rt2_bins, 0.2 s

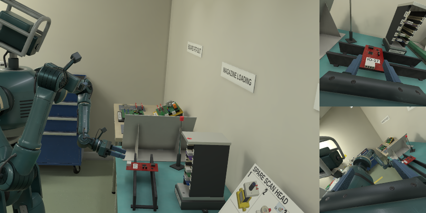R 316 -96 588, -24 96 -12, 89 17 -42, 110. L 347 423 129, 92 27 -28, 29 -96 1, 60. Base. Camera 906 -1201 798, -23 95 -23, 97 25 8

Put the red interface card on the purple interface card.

0 128 128 128 128 128 128 0 136 130 119 128 128 128 139 128 128 128
